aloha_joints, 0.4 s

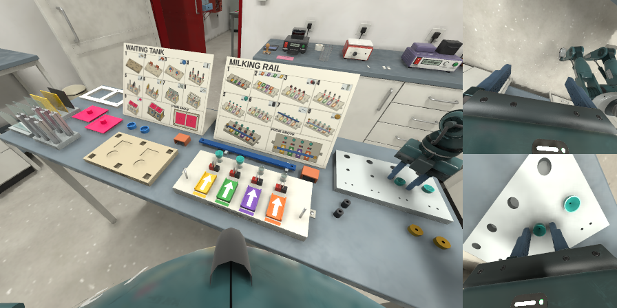R joints 79 77 -90 85 -91 79 59, 430 -510 35, 0 0 -100, -79 -62 0, 39. L joints 94 115 -72 127 -78 109 3, 217 471 206, 0 0 -100, -19 -98 0, 110. Torso joints 402. Base. Head 0 45. Camera 110 0 472, 70 0 -71, 0 -100 0
[1.641, 2.001, -1.257, 2.210, -1.364, 1.894, 0.044, 1.00, 1.373, 1.351, -1.567, 1.476, -1.596, 1.376, 1.031, 0.35, 0.402, 0.000, 0.000, 0.000, -0.002, 0.791]

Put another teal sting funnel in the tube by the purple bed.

[1.641, 2.001, -1.257, 2.210, -1.364, 1.894, 0.044, 1.00, 1.374, 1.351, -1.566, 1.476, -1.596, 1.377, 1.031, 0.17, 0.402, 0.000, 0.000, 0.000, -0.002, 0.791]
